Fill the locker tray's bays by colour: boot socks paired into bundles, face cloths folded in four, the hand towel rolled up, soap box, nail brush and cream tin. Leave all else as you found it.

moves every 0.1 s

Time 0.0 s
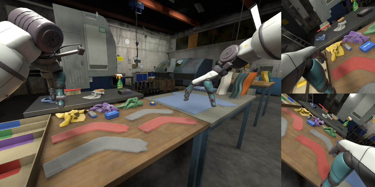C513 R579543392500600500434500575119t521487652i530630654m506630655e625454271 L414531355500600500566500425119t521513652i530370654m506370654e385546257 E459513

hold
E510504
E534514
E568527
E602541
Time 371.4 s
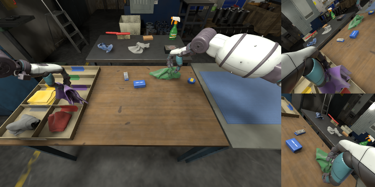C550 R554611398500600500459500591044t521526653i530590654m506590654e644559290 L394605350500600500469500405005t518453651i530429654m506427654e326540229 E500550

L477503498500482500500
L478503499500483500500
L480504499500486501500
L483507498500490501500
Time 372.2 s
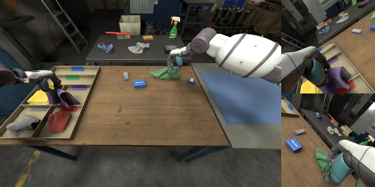C550 R554611398500600500459500591044t521526653i530590654m506590654e644559290 L381613349500600500497500400005t517453651i530429654m506427654e326538223 E500550

L496508499
hold
R500500500
hold
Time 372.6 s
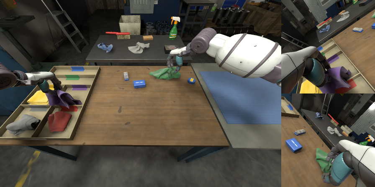C550 R554611398500600500459500591044t521526653i530590654m506590654e643559290 L380614349499600499498499400005t517453651i530429654m506427654e326538223 E500550

hold
hold
hold
hold
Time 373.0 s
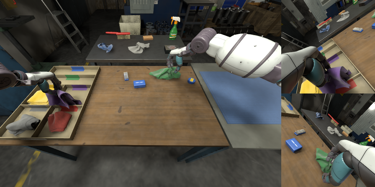C550 R554611398500600500459500591044t521526653i530590654m506590654e643559290 L380614349499600499498499400005t517453651i530429654m506427654e326538223 E500550

hold
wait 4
L500502502
L500505505
L500509508
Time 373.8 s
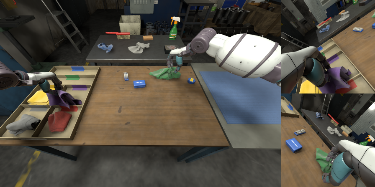C550 R554611398500600500459500591044t521526653i530590654m506590654e643559290 L380616350499600499498499400005t517453651i530429654m506427654e326539224 E500550

L500512511
L501512512
L501511512
L500510513
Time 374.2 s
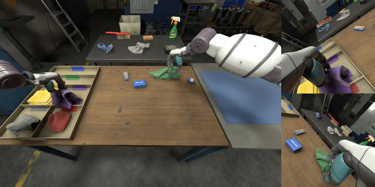C550 R554611398500600500459500591044t521526653i530590654m506590654e643559290 L380620355500600499498499400005t517453651i530429654m506427654e326542228 E500550

L501510514
L500510515501499500500i499516494
L500509514
L499510514m501510496
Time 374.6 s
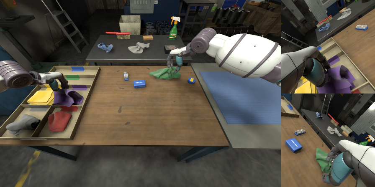C550 R554611398500600500459500591044t521526653i530590654m506590654e643559290 L380624360500600500499500400004t517453651i530430654m506427654e327545234 E500550

L500510513e502504513
L500511513t507476491
L501510513
L501511513500500500500
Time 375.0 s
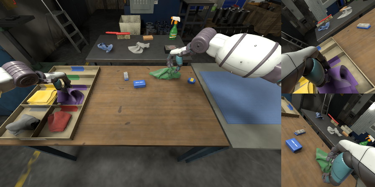C550 R554610397500600500459500591044t521526653i530590654m506590654e643559290 L380628366500600500499500400005t517453651i530430654m507427654e328547239 E500550

L501511513m500511496
L500511513
L500511512
L499511512i499516494
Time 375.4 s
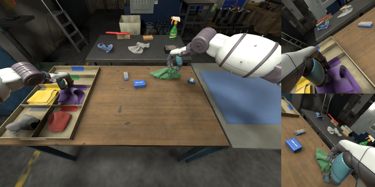C550 R554610397500600500459500591044t521526653i530590654m506590654e644559290 L381633371500600500499500400004t517454652i530430654m506428655e330550244 E500550

L499512512
L500513512t508475491i499516493
L501514512
L501514511
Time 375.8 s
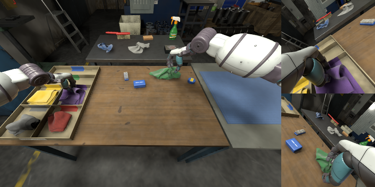C550 R554610398500600500459500591044t521526653i530590654m506590654e644559290 L381638376500600500499500400004t516454652i529430654m506428655e331553249 E500550

L501514510i500516493m500511495
L499511508
L499508506
hold
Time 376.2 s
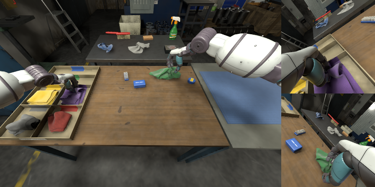C550 R554610397500600500459500591044t521526653i530590654m506590654e644559290 L381642379500600500499500400004t517454652i531430654m506428655e333555253 E500550

hold
hold
hold
L500501499t507477492i498515494m500510496
L500501498t506487496i499507497m500506497
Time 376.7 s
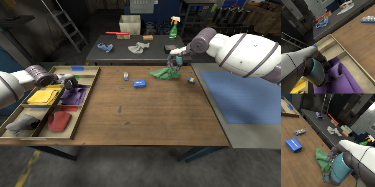C550 R554610398500600500459500591044t521526653i530590654m506590654e643559290 L381643378500600500499500400005t516454652i530430654m505427655e333556253 E500550

L500500497t505501500i499497500m500499499
L499500496t505503501
L500500495t505507501i500494500m500496499
L501500495t504505501i500497500m500498499
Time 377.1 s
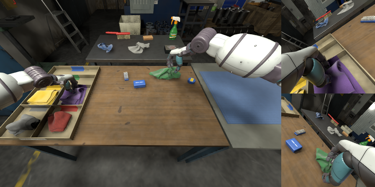C550 R554610398500600500459500591044t521526653i530590654m506590654e644559290 L380642377500600500499500400014t521459653i530424654m505424654e332555251 E500550

L501500496t503508501i500494500m500495500
L501501496i500498501m500498501
L501501496t501509500i500496500m500495500
L500500496t500505500i500499500m500498500
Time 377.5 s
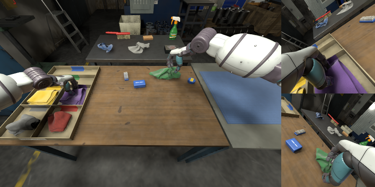C550 R554610397500600500459500591044t521526653i530590654m506590654e644559290 L381643375500600500499500400026t523467653i530420655m505420654e332555250 E500550

L499500496t500507500i500496500m500496500
L499500496t499509500i500493500m500494500
Lt499513499i500490500m500491500
L500500499t499512499m500492500
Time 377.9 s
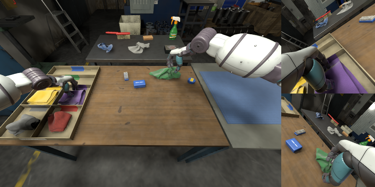C550 R554610398500600500459500591044t521526653i530590654m506590654e644559290 L381643374500600500499500400045t522477653i530411655m505412654e331554249 E500550

hold
Lt499504500
Lt499501501
Lt499499501
Lt500497501
Lt500496500
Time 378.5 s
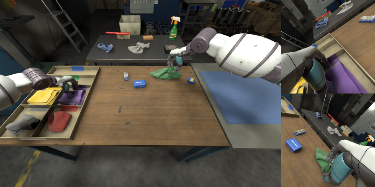C550 R554610398500600500459500591044t521526653i530590654m506590654e644559290 L381643374500600500499500400051t521480653i530409655m505409654e331554249 E500550

Lt500496500
Lt500496500
Lt500496500
L500498500
L500496500
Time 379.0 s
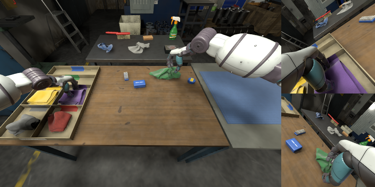C550 R554610397500600500459500591044t521526653i530590654m506590654e644559290 L381642374500600500499500400046t521476653i530409655m505409654e331554249 E500550

L500492500t500498500
L500489500t500499500
L500485500t499500500
L500484500t500501500
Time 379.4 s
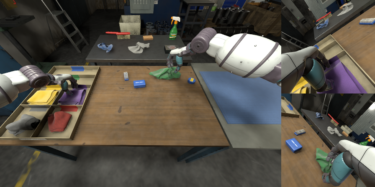C550 R554610397500600500459500591044t521526653i530590654m506590654e644559290 L381638374500600500499500400045t521475653i530409655m505409654e331553248 E500550

L500482499
L500481499500501500500
L499479498500504500500
L497478498500508500500
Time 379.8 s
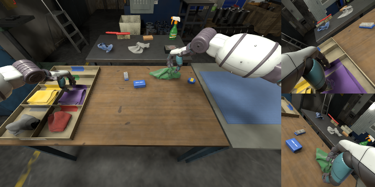C550 R554610397500600500459500591044t521526653i530590654m506590654e644559290 L381630373500600500497500400046t521475653i530409655m505409654e330551246 E500550

L495477497500510500500
L494476497499510499500
L494478497499508499500
L495484498500506500500
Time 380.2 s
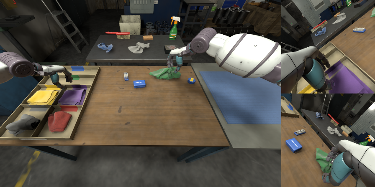C550 R554610398500600500459500591044t521526653i530590654m506590654e644559290 L378621372500600500484500401046t521475653i530409655m505409654e329548243 E500550

L498493499500503500500
L500497500
hold
hold
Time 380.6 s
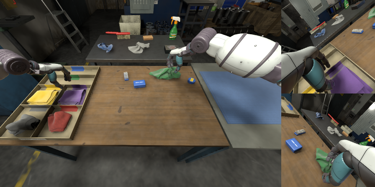C550 R554610397500600500459500591044t521526653i530590654m506590654e644559290 L378619372500600500481500402046t521475653i530409655m505409654e329547242 E500550

hold
R501499499 L508498501500502500500e501497504
R503498498 L517495503500505500500
R506497497 L531490506500508500500
R508498496 L541489507499509500500
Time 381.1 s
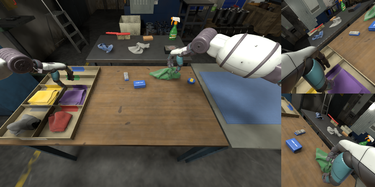C550 R555611397500600500459500591044t521526653i530590654m506590654e644559289 L384618373500600500475500403046t521475653i530409655m505409654e330548246 E500550

R508496496 L546486510500510500500
R509495497 L545487510500511500500
R508497496 L545491511500511500500e510505529
R507496496 L546494512500510500500e511505531
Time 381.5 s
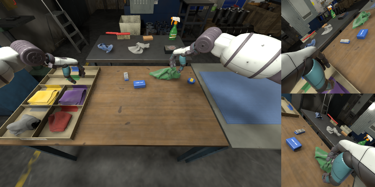C550 R558609396500600500459500591044t521526653i530590654m506590654e646558286 L400613377500600500463500407046t521475653i530409655m505409654e333551256 E500550

R507497496 L545497512500509500500e512506532
R508497496500501500500 L544499511499509499500e514508531
R508495496 L544499513500508499500e516508531
R508494496500501500500 L544500514500508499500e518507533
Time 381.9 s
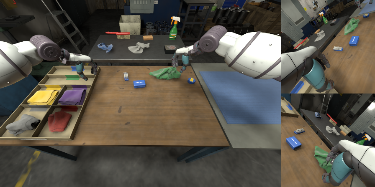C550 R562607394500600501460499592044t521526653i530590654m506590654e648557284 L421611382500600499450500413046t521475653i530409655m505409654e339553269 E500550

R508499495499501500500 L545502514500508500500
R508498496500502500500 L546500515500508500500
R507495497 L546499516500507500500
R507496496500501500500 L545501516500507500500
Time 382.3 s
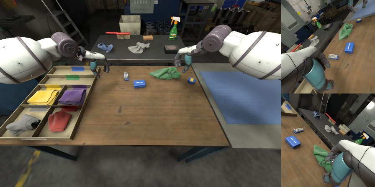C550 R565606392500600500461500592044t521526653i530590654m506590654e650556281 L439612388500600499441499419046t521475653i530409655m505409654e347556283 E500550

R506496496500501500500 L546501517501508500500e526505534
R507497496 L546501517501508500500t500499500m500501500e527504533
R508497496500501500500 L546500518501508500500e529504533
R509496496500502501500 L545501518500507500500e531505532
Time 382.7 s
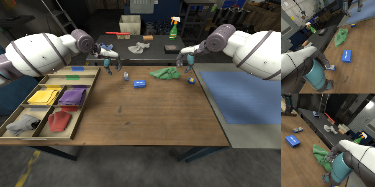C550 R568604390501600500463500593044t521526653i530590654m506590654e652555279 L458612395500600499432499426045t521475653i530409655m505409654e359558296 E500550

R509497497 L543501519500507500500e532505530
R508498497500501500500 L543501518501508500500e533504529
R508498496499501500500 L543503518501508499500e534505528
R507497496 L544503519501508499500e536505528
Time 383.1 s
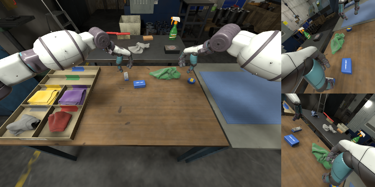C550 R571603389500600500465500593044t521526653i530590654m506590654e654554276 L475613402500600499425499434045t522475653i530409655m505410654e372560309 E500550

R508495496500501500500 L544502520500507500500e539504527
R507497496500501500500 L544502519500507500500e540503526
R506497497500502500500 L537501517501506500500
R504500498 L526502514501505500500
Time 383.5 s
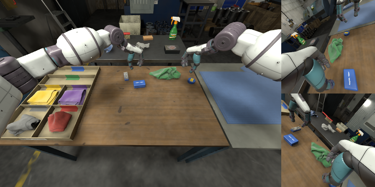C550 R574602387500600500466500594044t521526653i530590654m506590654e655553274 L492614409500600499419499442045t522475653i530409655m505410654e388562319 E500550

R502499499 L513500509
hold
hold
hold
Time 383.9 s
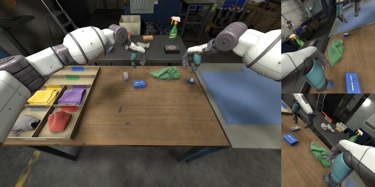C550 R574602387500600500467500594044t521526653i530590654m506590654e656553273 L496614412500600499417499444045t522475653i530409655m505410654e392562321 E500550

hold
hold
hold
L509503505500502500500
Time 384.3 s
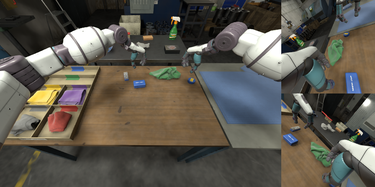C550 R574602387500600500467500594044t521526653i530590654m506590654e656553273 L496614412500600500417499444045t522475653i530409655m505410654e392562321 E500550

L519505510500505500500t500501500i500499500m500499500
L532509517500508500500
L539512523500510500500t500502500i500499500m500498500
L541515523500512500500i500499500e554505518
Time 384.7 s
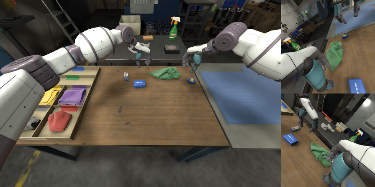C550 R574602387500600500467500594044t521526653i530590654m506590654e656553273 L507617418500600499412499452047t521476653i530408655m505408654e406564326 E500550

L537515521501512500500i500499500e552504515
L531515518501512500500t500501500i500499500m500499500e550504511
L528515515501512500500t500501500i500499500e549505508
L524516512501511500500t500502500i500499500m500499500
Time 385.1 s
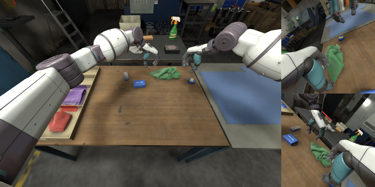C550 R574602387500600500467500594044t521526653i530590654m506590654e656553273 L520623425500600499405500468049t521477653i530407655m505407654e427566331 E500550

L521518509501511500500i500499500
L517519507501508500500t500501500
L514519506501505500500
L509519504
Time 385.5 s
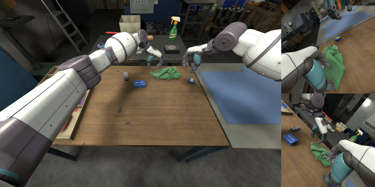C550 R574602387500600500467500594044t521526653i530590654m506590654e655553273 L528631428500600500402500480051t521478653i530406655m505406654e443568332 E500550

L506519502
L503519501
L500518500
L500516500
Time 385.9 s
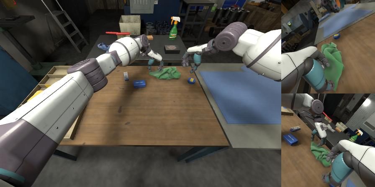C550 R574602387500600500467500594044t521526653i530590654m506590654e656553273 L529638429500600500402500480051t521478653i530406655m505406654e448571332 E500550

L500516501
L501514500
L501510500
hold
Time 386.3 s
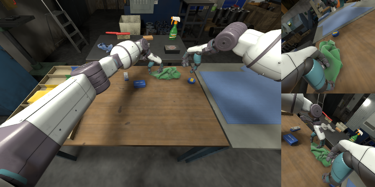C550 R574602387500600500467500594044t521526653i530590654m506590654e656553273 L529644429500600500402500480051t521478653i530406655m505406654e450574331 E500550

L500501500
hold
hold
hold
L500502500
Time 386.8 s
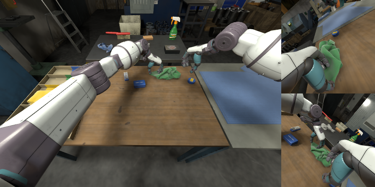C550 R574602387500600500467500594044t521526653i530590654m506590654e656553273 L529644429500600500402500480051t521478653i530406655m505406654e450574331 E500550

L500504500
L500505500
L501504500
L500504500
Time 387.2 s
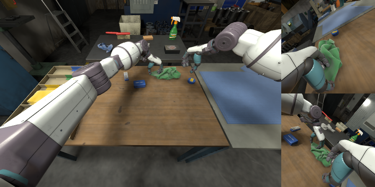C550 R574602387500600500467500594044t521526653i530590654m506590654e656553273 L529646429500600500402500480051t521478653i530406655m505406654e451575330 E500550

L500504500
L500504500
L500504500
L500505500
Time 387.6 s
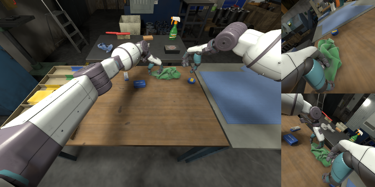C550 R574602387500600500467500594044t521526653i530590654m506590654e656553273 L530647429500600500402500480051t521478653i530406655m505407654e452575330 E500550

L500505500
Lm501499500
Li500499500
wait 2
Lm500499501
hold
Lt501492499i500504500m500502500
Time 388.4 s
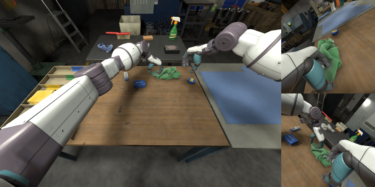C550 R574602387500600500467500594044t521526653i530590654m506590654e656553274 L530647429500600500402500480051t521478653i530407654m506406655e452575331 E500550

Lt501485498i500509499m500504499
Lt502481497i500512498m500506499
Lt502477495i500516497m500509498
L499504500t501485497m500508499
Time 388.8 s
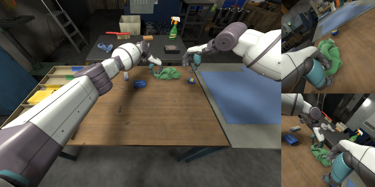C550 R574602387500600500467500594044t521526653i530590654m506590654e656553273 L530648429501600500402501480023t523459650i530418653m506413653e452575330 E500550

Lt501489497i500510498m500507499
L499503500t500498500i500504500
L498504500t499503502i500501501m500502501
Lt499506502i500499501
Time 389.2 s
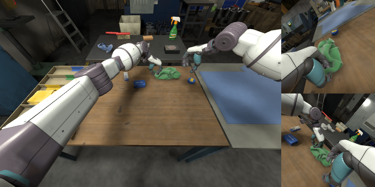C550 R574602387500600500467500594044t521526653i530590654m506590654e656553274 L530648429501600500402501480009t523452649i530425652m506419652e452575330 E500550

L498505500t499506502i500498501
L499505500t499506502m500501501
Lt499505502i500497501m500500501
Lt499506502i500495502m500499501
Lt499506502i500494502m500498501
Lt500501501i500497501m500499501
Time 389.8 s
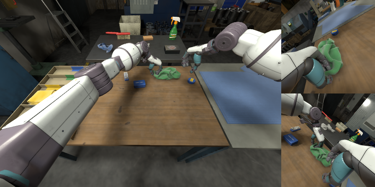C550 R574602387500600500467500594044t521526653i530590654m506590654e656553274 L530647430501600500402501480018t521459652i530423654m506420654e453575331 E500550

Lt500496499i500501500m500501500
Lt500497499i500501500
L499505500t501492498i500504499m500503499
Lt502487496i500508498m500505499
R500500501 Lt502480493i500512496m500507498
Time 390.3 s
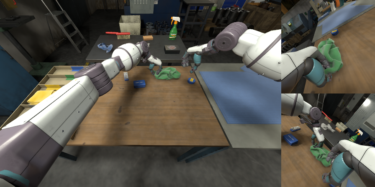C550 R574602387500600500467500594044t521526653i530590654m506590654e656553273 L530648429501600500402501480006t523451650i530427653m506423653e452575330 E500550

Lt502483493i499512496m500506498
Lt502484494i499512496m500505499
Lt502484494
L498505500t502483494m500505499
Li500513495m500505498
Lt502482493i500514495m500506498
hold
L499505500
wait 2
L499503500
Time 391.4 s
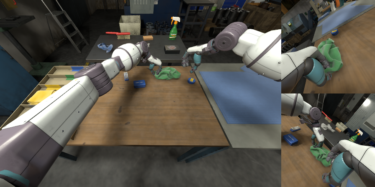C550 R574601387500600500467500594044t521526653i530590654m506590654e656553274 L530648429501600500402501480002t523449650i530427653m506426653e452576330 E500550

L498500500
R501501500 L498495499
L497490499i500515495
R502501499 L498485499t502482493
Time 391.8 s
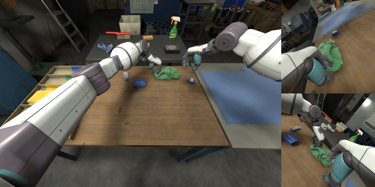C550 R575602387500600500467500594044t521526653i530590654m506590654e656553273 L529645429500600500402500480002t523450650i530427653m506427653e450575330 E500550

R502500499 L498483498
R503500498 L498483498t502481493i499515495m500506498
R503500497 L497484498
R504501497 L498482498t502480492
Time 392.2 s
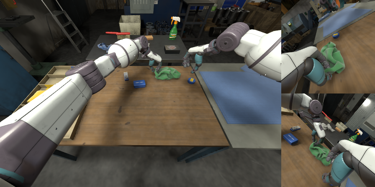C550 R576602386500600500467500594044t521526653i530590654m506590654e656553272 L528638428500600500402500480002t523450651i530427654m505427653e445573331 E500550

R504500497 L497481497i499516494m501507498
R504499497500498500500 L498479496499499500500
R504499497500497500500 L498479495499498500500e484490502
R505500497500496500500 L497477494499496500500i500517494e480489501
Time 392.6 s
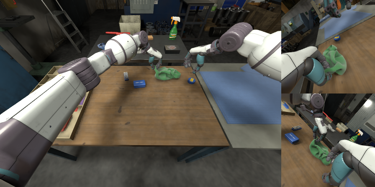C550 R578601385500600500464500593044t521526653i530590654m506590654e657553270 L527630426500600500402500478002t523450651i529427654m506428653e440570332 E500550

R505500497500495500500 L496474493500496500500t502479492
R506499497500495500500 L497473491500496500500
R508499496500495500500 L498472491500496500500t502478491m500507497
R509499496500495500500 L498470491499496500500i499518494
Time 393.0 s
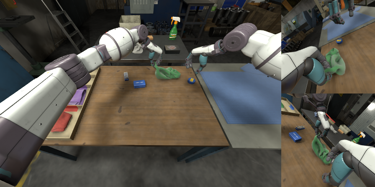C550 R580601384500600500457500590044t521526653i530590654m506590654e659552268 L526619423500600500404500472002t523450651i530427654m506428654e431567332 E500550

R509499496500495500500 L499467490499496500500
R510499496500495500500 L499467490499495500500i499518493e482484501
R510498496500495500500e504496493 L499468489500495500500t502477491m500508497e483483501
R510498495500495500500 L499468489500496500500e484483500
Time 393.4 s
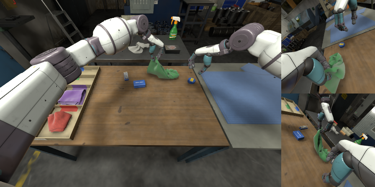C550 R584600382500600501451500587044t521526653i530590654m506590654e660551265 L525605419499600500406499466002t522450652i529428654m505428654e424561332 E500550

R510496495500495500500 L500467488499496500500
R510498494499495500500 L498470488499496500500i500518493
R510498495500495500500 L498471488499496500500
R509498494500494500500 L497473487500495500500
